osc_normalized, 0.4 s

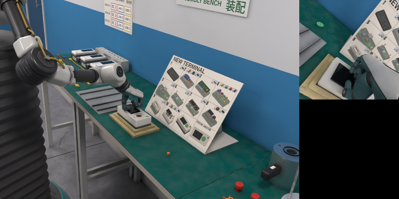R 347 -479 53, 1 0 -100, 94 -33 1, 9, tips 17 30 105, 18 65 106, 6 43 75, -10 40 66, -22 39 60. Base. Camera -566 -1193 625, 75 52 -41, 58 -81 5

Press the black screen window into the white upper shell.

[0.000, -0.020, 0.029, 0.000, 0.000, 0.000, 0.92, 0.001, 0.028, -0.007, 0.004, -0.018, -0.013, 0.000, 0.000, -0.027, 0.000, 0.000, -0.018, 0.008, 0.000, -0.026, 0.000, 0.000, 0.000]
